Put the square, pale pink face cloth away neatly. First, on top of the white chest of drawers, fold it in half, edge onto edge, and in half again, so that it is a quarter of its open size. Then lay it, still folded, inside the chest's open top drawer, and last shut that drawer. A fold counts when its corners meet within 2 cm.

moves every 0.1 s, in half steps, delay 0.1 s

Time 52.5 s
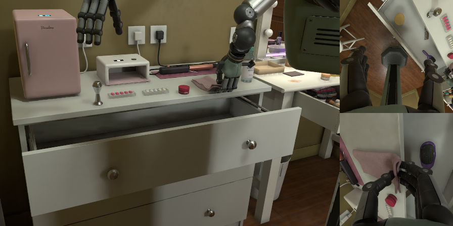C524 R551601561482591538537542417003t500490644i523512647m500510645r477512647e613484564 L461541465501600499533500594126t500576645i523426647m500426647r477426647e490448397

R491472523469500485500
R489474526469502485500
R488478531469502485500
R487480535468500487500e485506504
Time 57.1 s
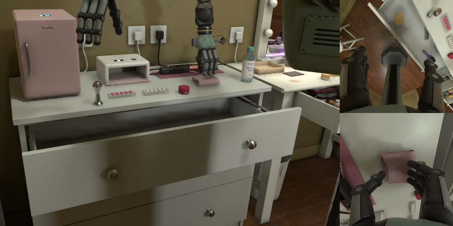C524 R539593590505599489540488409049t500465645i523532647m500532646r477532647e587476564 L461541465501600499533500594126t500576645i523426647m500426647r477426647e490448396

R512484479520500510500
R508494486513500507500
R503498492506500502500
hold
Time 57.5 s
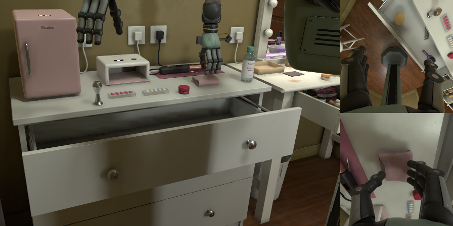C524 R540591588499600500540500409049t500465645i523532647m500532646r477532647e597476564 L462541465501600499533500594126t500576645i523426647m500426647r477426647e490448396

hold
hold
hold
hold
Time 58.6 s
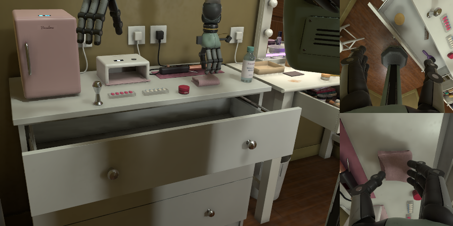C524 R540591588500600500540500409049t500465645i523532647m500532646r477532647e598476564 L461541465501600499533500594126t500576645i523426647m500426647r477426647e490448396

R503530500502508501500
R503534500502506501500
R501530498500504500500
R501524498
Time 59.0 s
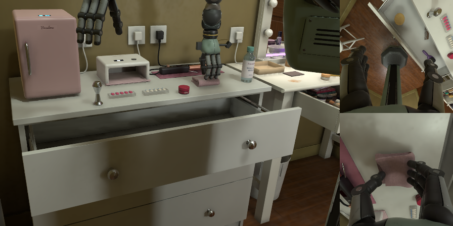C524 R540599588500600500536500407049t500465645i523532647m500532646r477532647e595479565 L461541465501600499533500594126t500576645i523426647m500426647r477426647e490448396

R502518497500498500500
R505508489502480501500
R510502480500460500500
R514500473500448500500r500501500e506496499
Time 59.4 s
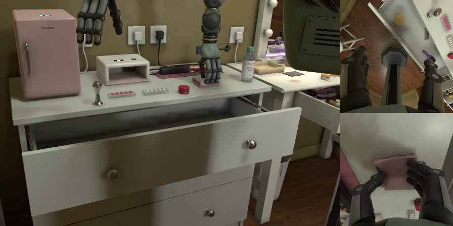C524 R540601587500600500546500411049t500465645i523532646m500532646r477532647e594479565 L461541465501600499533500594126t500576645i523426647m500426647r477426647e490448396

R514500471499444502500m500501501r500502500
R515502469499444502500i500501501
R514500471500444500500m500502501
R514500471498442499500i500502500r500502500
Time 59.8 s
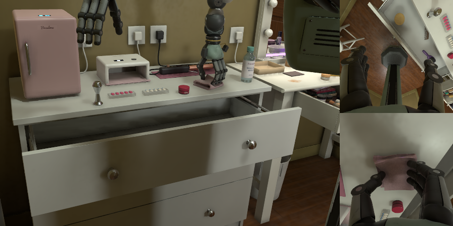C524 R543601581499600500581501441049t500465645i523532647m500532647r477532646e596477564 L462541465501600499533500594126t500576645i523426647m500426647r477426647e490448396

R514500471498442499500i500502500
R515500469500442500500t500500499r500502500
R515500469500444500500m500502500
R515500472500444500500
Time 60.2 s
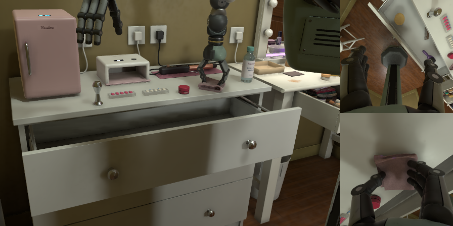C524 R546601575500600500598500480049t500466644i523533647m500532647r477533646e595473563 L461541465501600499533500594126t500576645i523426647m500426647r477426647e490448396

R514500471499442502500m500502500
R514500471497442500500
R514500471498444499500t500500501r500501501
R514500473500448500500
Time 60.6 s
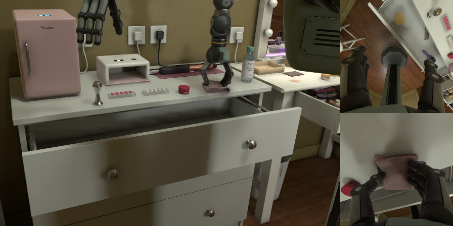C524 R548601570500600500598500518050t500466644i523533647m500533647r477533646e594470562 L462541465501600499533500594126t500576645i523426647m500426647r477426647e490448396

R512494477499454502500
R507476483499472502500
R503456492500494500500t500499500
R502458494502522501500i500499500m500499500
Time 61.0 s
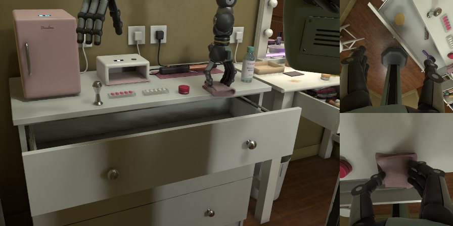C524 R549598566499600500590501543050t500466645i523534647m500534647r477534647e594466561 L461541465501600499533500594126t500576645i523426647m500426647r477426647e490448396

R501472491502546504500r500499500
R503484490503566507500
R502488487503580510500
R503492485504588508500
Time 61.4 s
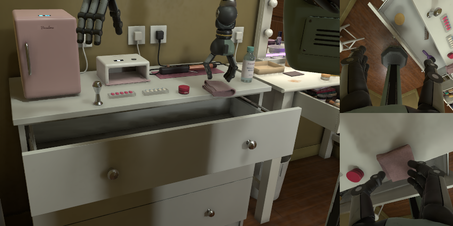C524 R549593565496600502600504505050t500465645i523533647m500533647r477533647e600463560 L461541465501600499533500594126t500576645i523426647m500426647r477426647e490448396

R502494484506594509500
R503494482507594510500e519514504
R503494482508588513500e513512502
R504496481511580515500e512516504
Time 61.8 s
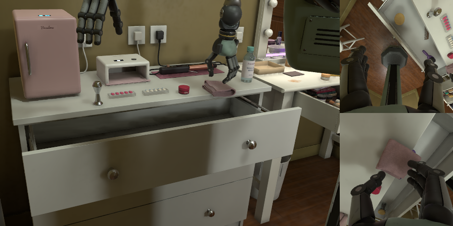C524 R550592562491599511573514433050t500465645i523533647m500533647r477533647e608467560 L461541465501600499533500594126t500576645i523426647m500426647r477426647e490448396

R505498479519568518500e505522506
R505502476529546521500
R506506475538524522500
R505506476536510521500
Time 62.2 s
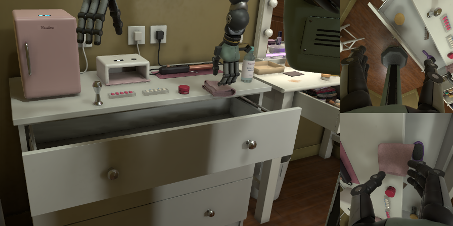C524 R550592558484592535541538417050t500465645i523533647m500533647r477533647e608474563 L461541465501600499533500594126t500576645i523426647m500426647r477426647e490448396

R504502481530502517500
R503498490517500507500
R502498497506500502500
hold
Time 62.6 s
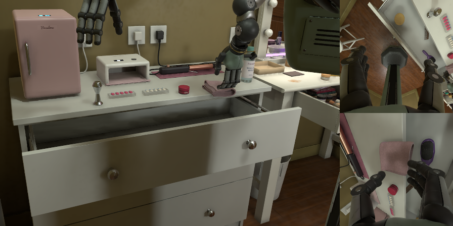C524 R551593555478585547537552423050t500465645i523533647m500533647r477533647e609484564 L462541465501600499533500594126t500576645i523426647m500426647r477426647e490448397

R501498498
hold
Re510510500
Re524524498
Re527532497
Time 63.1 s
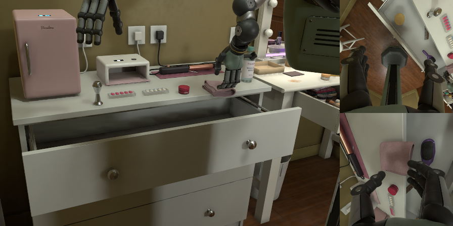C524 R551593556478585547537552423050t500465645i523533647m500533647r477533647e611486564 L461541465501600499533500594126t500576645i523426647m500426647r477426647e489448396

Re525534496
Re520528497
R501500496502500501500t500499500i500502500m500502500r500502500e518532498
R502512497504504501500t500495500i500505500m500505500r500505500
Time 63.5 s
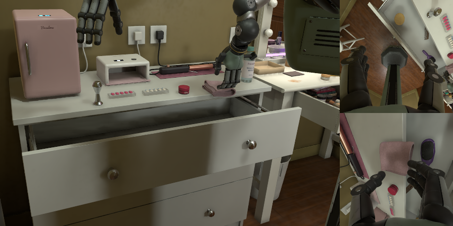C524 R551593556477585547536552423050t500465645i523533647m500533647r477533647e616492564 L462541465501600499533500594126t500576645i523426647m500426647r477426647e490448396

R504524498508510503500t500492500i500508500m500508500r500508500
R506530499509512504500e522624479
R503528500511510505500e507594480
R498526499511506505500e502562484
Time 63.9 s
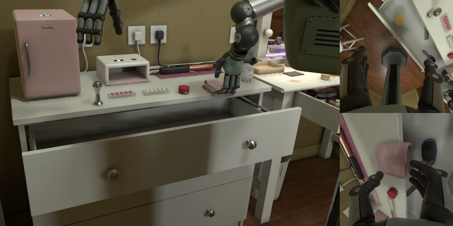C524 R551598556479582553530557423064t500459645i523540647m500540647r477540647e620516561 L462541465501600499533500594126t500576645i523426647m500426647r477426647e490448397

R500524500510504503500e501540491
R502522501510502503500e505514496
R502518501509500504500e511490498
R503508502506500502500e507488500
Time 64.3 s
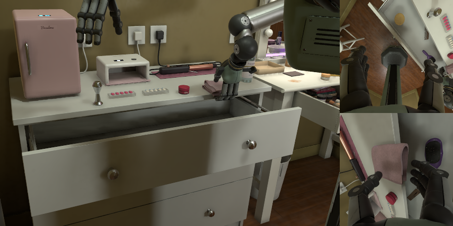C524 R551603557478578559527563427066t500458645i523541647m500541647r477541647e621520559 L461541465501600499533500594126t500576645i523426647m500426647r477426647e490448396

Re500494500
hold
R501498496
hold
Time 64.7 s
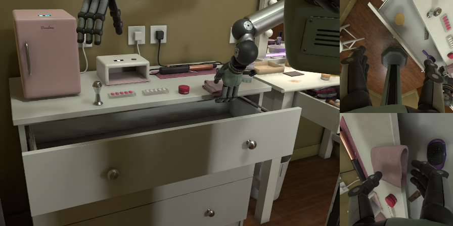C524 R551605557478576561526565428066t500458645i523541647m500541647r477541647e622519559 L461541465501600499533500594126t500576645i523426647m500426647r477426647e490449397

hold
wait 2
R500498497
hold
R500498497
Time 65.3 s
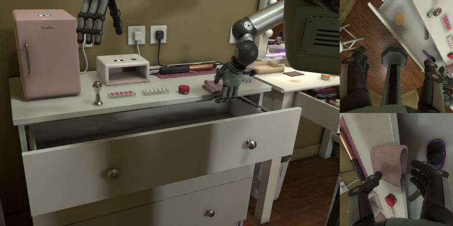C524 R551605557478576561526565428066t500458645i523541647m500541647r477541647e622519559 L462541465501600499533500594126t500576645i523426647m500426647r477426647e490448397

hold
hold
Rt500510500i500490500m500490500r500492500
Rt500518501i500489501m500490501r500488500
Rt500521500i500489501m500483498r500488501
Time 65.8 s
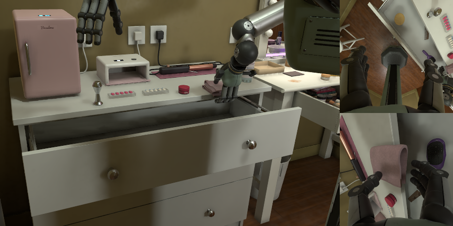C524 R551605557477576561526565428058t500461645i523537647m500537647r477538647e622519559 L461541465501600499533500594126t500576645i523426647m500426647r477426647e490448397

Rt500520499i500489501m500484497r500489501
Rt500520498i500488500m500484497r500489500
Rt500520496i500488499m500486497r500487499
Rt500517497i500489499m500488498r500489499
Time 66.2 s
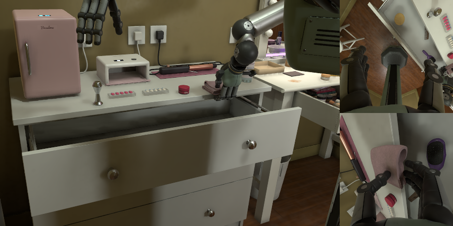C524 R551605557477576561526565428022t500481645i523525648m500520645r477525648e622519559 L461541465501600499533500594126t500576645i523426647m500426647r477426647e490448397

Rt500512497m500488497r500493499
Rm500488497
Rm500487496
Rm500487496
Rm500487495
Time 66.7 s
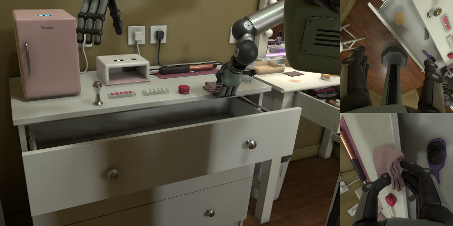C524 R551605557477576561526565429007t500488645i523515647m500513644r477515647e622519559 L461541465501600499533500594126t500576645i523426647m500426647r477426647e490449397

R501498498498500499500m500486495
R500482500487496493500
R500464503475492490500
R504454505471490489500m500486495
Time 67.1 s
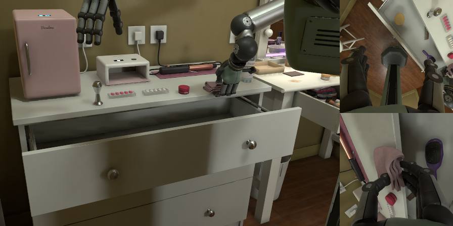C524 R551601557479582553531557424007t500488645i523515647m500512645r477515647e620510562 L462541465501600499533500594126t500576645i523426647m500426647r477426647e490449397

R507450497469490488500
R515446486469492488500
R527448480471494486500m500485494
R532454479474498489500
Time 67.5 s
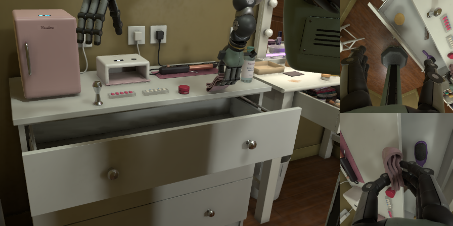C524 R554591555485593533540536416007t500488645i523515647m500512645r477515647e613473562 L461541465501600499533500594126t500576645i523426647m500426647r477426647e490448396

R532462479477500491500
R519478487
hold
R501498498498500499500
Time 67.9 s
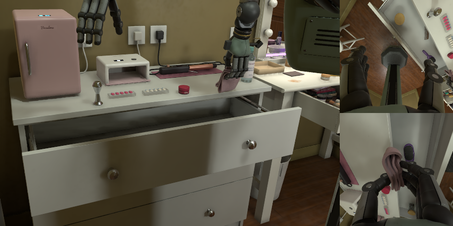C524 R559586552488597523542526413007t500488645i523515647m500512645r477515647e614463557 L462541465501600499533500594126t500576645i523426647m500426647r477426647e490448397

hold
hold
hold
hold
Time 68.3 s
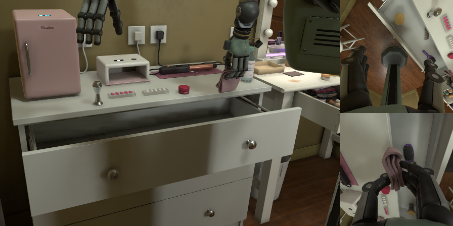C524 R558586552489597522542525413007t500488645i523515647m500512645r477515647e614463557 L461541465501600499533500594126t500576645i523426647m500426647r477426647e490449397

R525512493491500496500
R551530487481500492500
R564544487480500490500
R570554489481500492500
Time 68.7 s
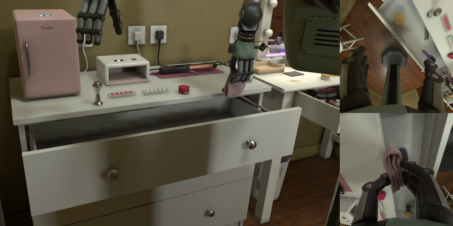C524 R567592550494599512543513411007t500488645i523515647m500512646r477515647e616462557 L461541465501600499533500594126t500576645i523426647m500426647r477426647e490448396

R564568497487500493500
R550576506498500499500
R539582514508500503500
R532582518515500506500
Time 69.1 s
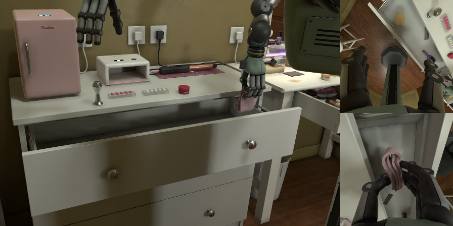C524 R579610552495599509543510410007t500488645i523515647m500512646r477515647e618472560 L461541465501600499533500594126t500576645i523426647m500426647r477426647e490449396

R515576521525498513500
R501572523534498517500
R492564524540500519500
R489558526542500520500
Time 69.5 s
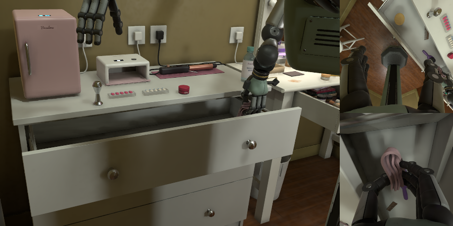C524 R579626558484594531541535416006t500488645i523515647m500512645r477515647e621491563 L461541465501600499533500594126t500576645i523426647m500426647r477426647e490448396

R486546529539500518500
R484536533536500516500
R484528533533500516500
R487522525527500514500
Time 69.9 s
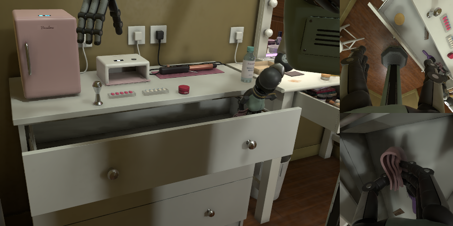C524 R575635566473580554535560428006t500488646i523515647m500511645r477515647e625512560 L462541465501600499533500594126t500576645i523426647m500426647r477426647e490449396

R495514506513500507500
R504510488498500499500
R508510479491500496500
R509510477488500496500
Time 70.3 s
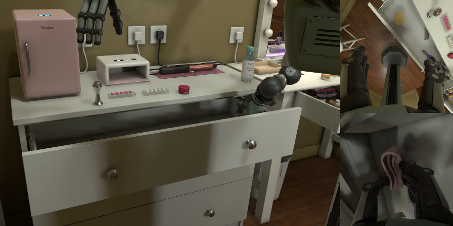C524 R576638566473578556534563430006t500487646i523515647m500511645r477515647e626517558 L461541465501600499533500594126t500576645i523426647m500426647r477426647e490449396

R511510478487500493500
R511510478486500492500
R509510477486500492500
R509512477485500494500
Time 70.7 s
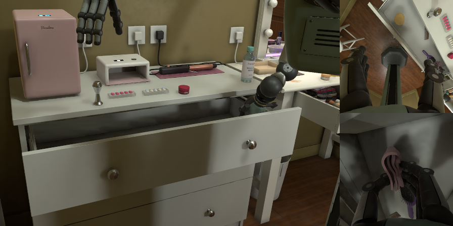C524 R578642560477585547537552423006t500488646i523515647m500512645r477515647e625514559 L461541465501600499533500594126t500576645i523426647m500426647r477426647e490449397

R510512480485500494500
R510514483486500492500
R508516481486500492500
R510516480485500494500
